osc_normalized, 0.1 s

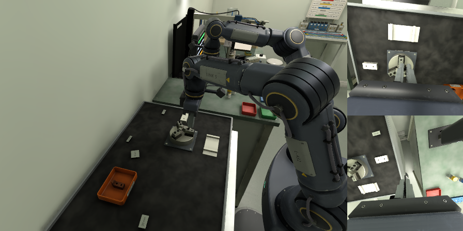R 551 -133 1126, 0 0 -100, 16 -99 0, 4. L 496 112 1066, 0 0 -100, -28 96 0, 7. Base. Camera 260 633 1530, 41 -68 -60, -85 -53 3

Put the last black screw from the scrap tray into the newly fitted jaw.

[0.000, -0.004, 0.000, 0.000, 0.000, 0.000, 1.00, -0.005, -0.015, 0.000, 0.000, 0.000, 0.000, 1.00, 0.000, 0.000, 0.000]
